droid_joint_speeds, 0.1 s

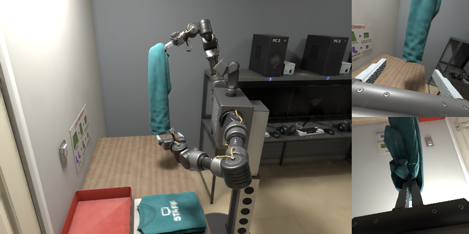R joints 166 23 -97 91 -73 22 152, 462 -102 857, 81 30 -50, -34 94 0, 7. L joints 105 85 -123 138 4 17 -104, 406 215 432, 34 -94 -9, -94 -34 0, 110. Torso joints 838. Base. Camera 332 1342 1025, 3 -92 -39, -100 -4 2

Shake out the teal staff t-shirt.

[0.00, 0.01, 0.02, 0.01, -0.02, 0.00, 0.00, 0.96, -0.14, 0.01, 0.11, -0.01, 0.00, 0.01, -0.03, 0.00, 0.091, 0.000, 0.000, 0.00]
